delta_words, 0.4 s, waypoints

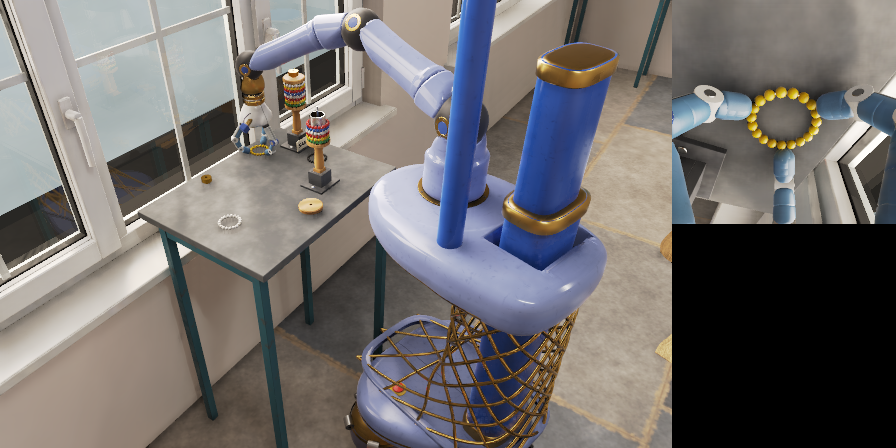R -235 805 1434, 0 100 0, -74 0 67, 52, tips 0 -34 135, 30 17 135, -28 17 134. Base. Camera 1609, -1 60 80, 100 2 0

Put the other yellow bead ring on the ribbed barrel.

R down 1 close 17t500505498i494496498m504497500 B500500500
